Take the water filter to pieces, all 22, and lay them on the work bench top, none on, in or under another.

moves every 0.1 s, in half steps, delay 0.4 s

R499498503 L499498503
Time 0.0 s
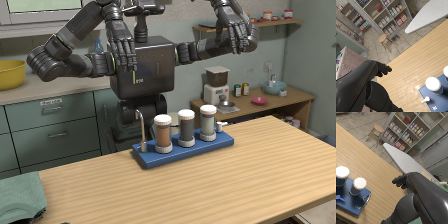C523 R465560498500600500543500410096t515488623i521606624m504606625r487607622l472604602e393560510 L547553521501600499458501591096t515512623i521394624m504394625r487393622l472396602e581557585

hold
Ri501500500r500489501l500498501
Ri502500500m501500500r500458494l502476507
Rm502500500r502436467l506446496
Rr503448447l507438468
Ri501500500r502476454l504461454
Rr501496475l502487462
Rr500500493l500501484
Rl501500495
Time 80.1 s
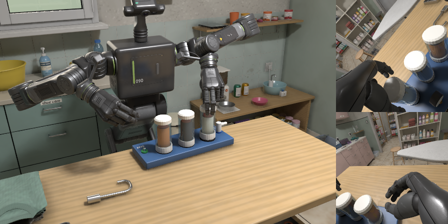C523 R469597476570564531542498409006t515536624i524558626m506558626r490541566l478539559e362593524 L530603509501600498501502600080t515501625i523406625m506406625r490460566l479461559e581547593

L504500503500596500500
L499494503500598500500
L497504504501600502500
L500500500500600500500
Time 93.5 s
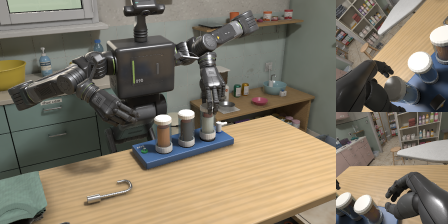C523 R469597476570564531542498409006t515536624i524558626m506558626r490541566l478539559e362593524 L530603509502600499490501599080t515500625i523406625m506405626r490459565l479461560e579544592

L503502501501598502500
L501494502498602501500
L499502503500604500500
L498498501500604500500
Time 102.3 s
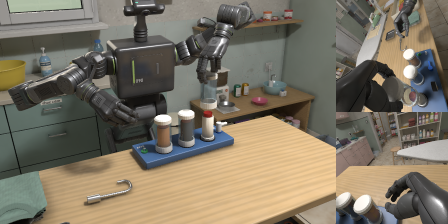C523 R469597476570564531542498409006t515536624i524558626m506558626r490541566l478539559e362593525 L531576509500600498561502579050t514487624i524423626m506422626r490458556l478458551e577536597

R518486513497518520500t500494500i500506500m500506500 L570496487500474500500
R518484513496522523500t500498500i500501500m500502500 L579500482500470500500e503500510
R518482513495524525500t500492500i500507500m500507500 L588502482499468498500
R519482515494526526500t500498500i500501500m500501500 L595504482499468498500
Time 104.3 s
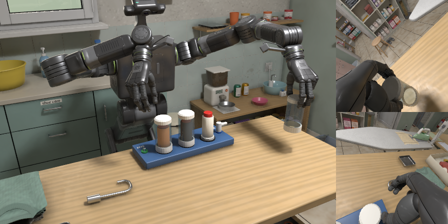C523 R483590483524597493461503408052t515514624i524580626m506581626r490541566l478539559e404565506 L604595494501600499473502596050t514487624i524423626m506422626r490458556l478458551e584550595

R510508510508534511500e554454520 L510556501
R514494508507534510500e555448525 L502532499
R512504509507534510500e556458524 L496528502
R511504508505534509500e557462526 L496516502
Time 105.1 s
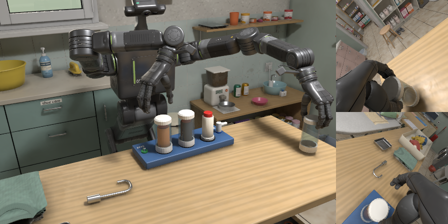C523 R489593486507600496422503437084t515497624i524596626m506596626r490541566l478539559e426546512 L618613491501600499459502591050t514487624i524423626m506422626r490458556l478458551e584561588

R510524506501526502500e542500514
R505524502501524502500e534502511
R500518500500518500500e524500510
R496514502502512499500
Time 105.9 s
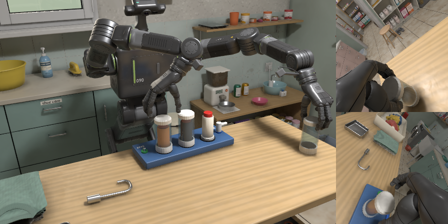C523 R492600487499600500404499471084t515497624i524596626m506596626r490541566l478539559e443541520 L618615491501600499459502591050t514487624i524423626m506422626r490458556l478458551e584561588

hold
hold
hold
R496498500
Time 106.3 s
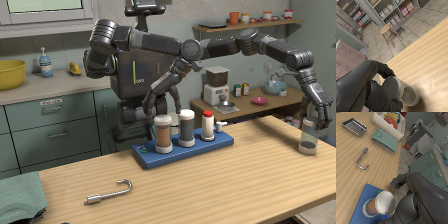C523 R492600487499600500404499473084t515497624i524596626m506596626r490541566l478539559e444541520 L618614491501600499458501591050t514487624i524423626m506422626r490458556l478458551e584561588

R493498499 L494496501
L493496499
hold
R496498500
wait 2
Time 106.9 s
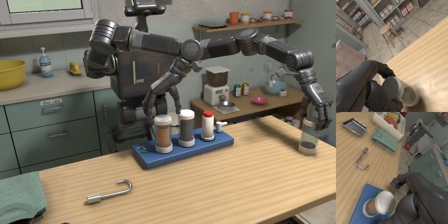C523 R492600487499600500404499473084t515497624i524596626m506596626r490541566l478539559e444541520 L618615491501600499458501591050t514487624i524423626m506422626r490458556l478458551e584562588

L496498502
L496500502
L496502502
L496502502
hold
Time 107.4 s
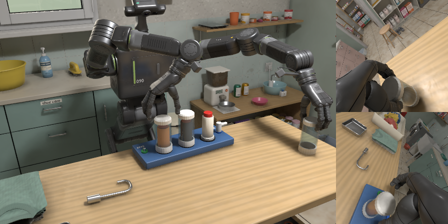C523 R491600487499600500404499473084t515497624i524596626m506596626r490541566l478539559e443541519 L617615491501600499458501591050t514487624i524423626m506422626r490458556l478458551e584562588

hold
hold
R496500502499504498500 L496498502
R496502502499510498500t500501500
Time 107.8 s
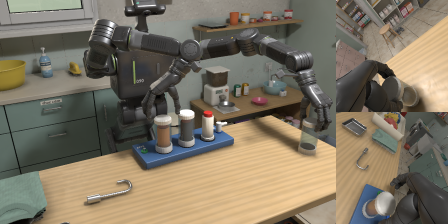C523 R491600487499600500404499473084t515497624i524596626m506596626r490541566l478539559e443541519 L617616491501600499459501591050t514487624i524423626m506422626r490458556l478458551e584562588

R495504503500516500500t500504501i500499500m500498500r500500499 L496500502
R496506500500522500500t500501500m500499500r500499500 L496502502
R496508500500526500500t500503501e519512501
R498510501500530500500t500507500i499498500m500497499r500500498l501500498
R499508503500532500500t500500499i500501500m500499500r500501500l501500500e523506505
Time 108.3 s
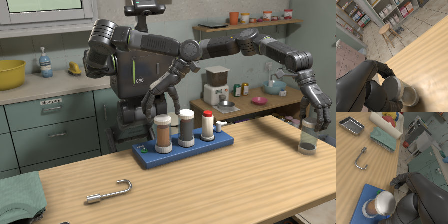C523 R491601487500600499403500477083t515498624i524596626m506596626r490541566l478539559e443541519 L617616491501600499459502591050t514487624i524423626m506422626r490458556l478458551e584562588

R498508501500536500500t500504500i500498500m500497500r500501499l500500499e523504508
R496508502500536500500t500495499i500500499m500501500r500500501l500500501e524502510 Lt501477496
R496512502500536500500t500497500e522508506
R498510501499532498500i500501500
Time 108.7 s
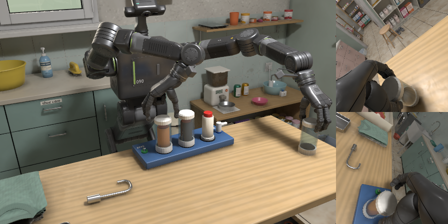C523 R491603487499600500400499496076t515503625i524594626m506594625r490540565l479539558e446544519 L617616491501600499458502591050t514487624i524423626m506422626r490458556l478458551e585562588

R498514501499530498500t500499500e514514501
R496514500500526500500i500499500
R498510501500522500500i500500499e513512502
R498504501502516499500t500504500i500498500m500497500
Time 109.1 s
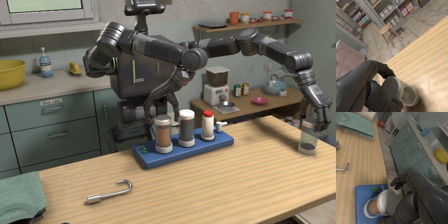C523 R491605487499600500402499521079t515500624i524594625m506594625r490540566l479539559e450544521 L617616491501600499458502591050t514487624i524423626m506422626r490458556l478458551e584562588

R498506501500512500500t500501500i500500501m500499500
R496502500i500500501
R496500500500502500500
Rt500499500
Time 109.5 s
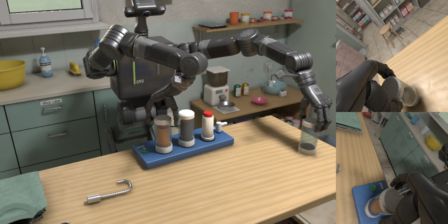C523 R491608487499600499407500537079t515500624i524594625m506594625r490540566l479539559e452546521 L617616491501600499458502591050t514488624i524423625m506422625r490458556l478458551e585562588

R498498501
hold
hold
hold
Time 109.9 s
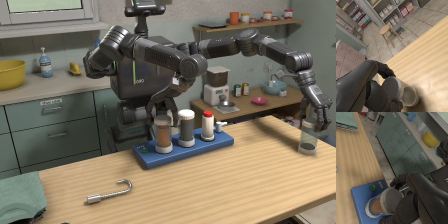C523 R490608487499600500409499541077t515501625i524594626m506593625r490540566l479539559e453547521 L617616491501600499458502591050t514488624i524423625m506422625r490458556l478458551e585562588

Rt500502500m500497500 Lt501482498i499508499m500508498
Rt500504500i500497499m500495500 L497498504t500494500i500503500m500503500
Rt500504500m500495500 Lt500501500i500499500m500499500
Rt500504500i500497500m500495500 Lt500501500i500499500m500499500
Rt500504500i500494500m500495500 Lt500502500i500498500m500498500
Rt500504500m500495500 Lt500502500i500498500m500498500
Rt500504500m500495500 L496498502t500505500i500493500m500494500r500501501l500501501
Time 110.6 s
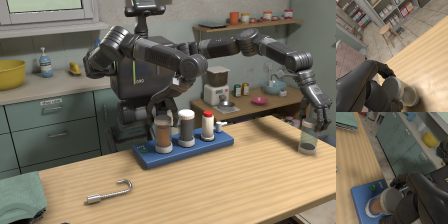C523 R491609487499600500409499541073t515503625i524592625m506589625r490540566l479539559e453547521 L617616491501600499458502591051t514488624i524423626m506422626r490458556l478458551e585562588

Rt500504500i500495500m500495500 Lt501509500i499488500m500489500r500503503
Rt500504500i500495500m500495500 Lt501510500i499486500m500487500r500502506l501502505
Rt500504500i500495500m500501500 Lt501507500l501501504
Rt500504500i500495500m500501500 Lt500503500l501502504
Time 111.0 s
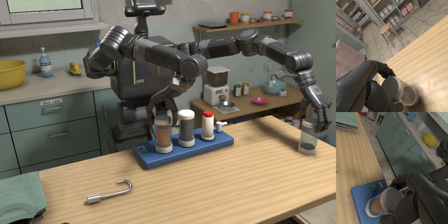C523 R491608487499600500409499541062t515507625i524586625m506584625r490540566l479539559e453547521 L617616491501600499458501591056t514491624i524420626m506419626r490458556l478458551e585562588

Rt500504500i501500500 Lr500500502l500501504
R498498501500498500500t500504500 L496494502r500500502l500500504
R496498502500488500500i500498500m500498500 L496482502r500500502
R496498500500476500500t500511499i499492500m500493499r500500498l500500498e494498497 L496468500r500500502
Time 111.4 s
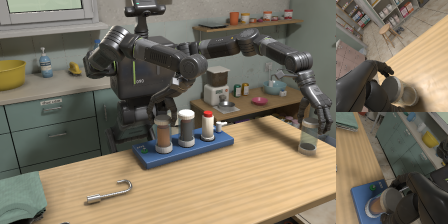C523 R490608487499600500409499541055t515512624i524581625m506582625r490540566l479539559e453547521 L617616491501600499458501591080t515501624i524406626m506406626r490460562l479460555e585562588

R496498500500460500500t501518497i498488499m500489498r500500497 L496452500r500500502
R496498500500448500500t500520496i499488498l501500497 L492442502
R496498500499442498500t498522496i499487498m501489498r500500497 L476440515500506500500
R496496500499440498500t494522496r500500497l501501498 L458440527500514500500
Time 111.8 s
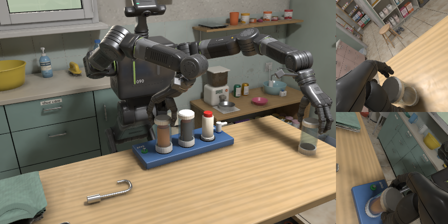C523 R491608487499600500407499536053t516514625i524582625m506582625r490540566l479539559e453547521 L617615491501600499458501591081t515501624i524405626m506406626r490460564l478461559e585562588

R496496500500440500500t491521496l500500498 L436450542500522500500
R497496504500440500500t489521496i500489499m501490498r500500497l500500498 L423460551500526500500t500499500i500501500m500501500
R497496506500440500500t487521495i500491499l500500498 L418468554500528500500t500495501m500502500
R496496509500438500500t485520495r499500497l500501498 L417468552500528500500t500498500e513480554
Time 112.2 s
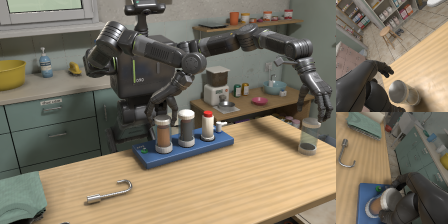C523 R491608487500600500400500503049t522516624i523579625m505580625r491540562l479539556e450543521 L614604493501600499461502592081t515501624i523405626m506405626r490460566l479461560e584557589

R496498509500438500500e460488494 L415472549500528500500t500498500m500501500
R497496506500438500500t486515496i500497500m501488497r500501498l500501498 L414474547501528502500t500493500i500503500m500503499r500500498l500500498
R496496505502440499500t490514496i500495499m501486496 L416478543501526502500t500497500i500504500m500504500r500500501l500501500
R495494503500440500500t493513497i500493499m500486497e452498487 L421478539501526502500t500497500m500505500r500500501
